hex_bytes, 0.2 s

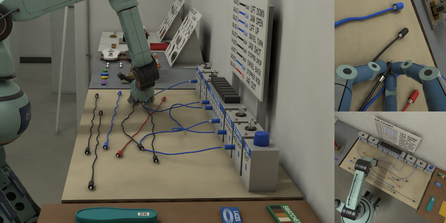R -94 545 2077, -12 56 82, 82 -41 40, 10, tips 0 -15 145, 9 5 144, -12 8 145. Base. Camera 1344, 1 28 96, 100 -2 0

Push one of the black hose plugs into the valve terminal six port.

800800800800800800FFF80080080080080080080F7F5802800800800
